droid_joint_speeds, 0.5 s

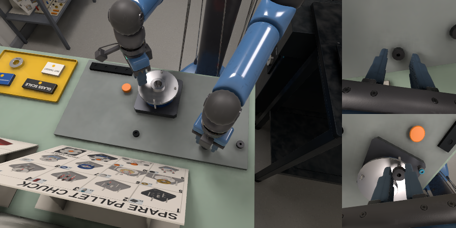R joints -5 9 99 0 -109 -130, 488 -182 116, 0 0 -100, -71 -71 0, 24. L joints -15 37 45 0 -82 0, 616 76 49, 0 0 -100, 26 97 0, 41. Torso joints 811. Base. Camera 853 40 659, -44 -14 -89, -29 96 -1

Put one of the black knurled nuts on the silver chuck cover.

[0.00, 0.00, -0.01, 0.00, 0.00, -0.01, 0.89, 0.00, 0.00, 0.00, 0.00, 0.00, 0.00, 0.56, 0.000, 0.000, 0.000, 0.000]
